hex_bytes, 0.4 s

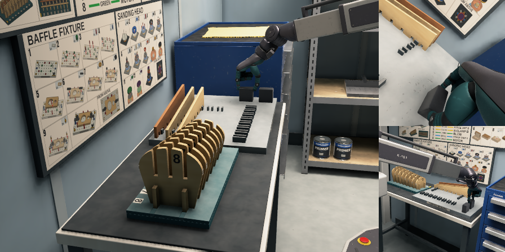R 208 439 1542, 0 100 0, -97 0 26, 27, tips 15 13 122, 15 77 123, 6 34 82, -9 30 74, -17 31 65. Base. Camera 518, -1 36 93, 100 4 0

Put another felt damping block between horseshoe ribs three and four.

850815658800800800E067FC8128058008008008017F37C08037F17CB7FD7F77D0800800800
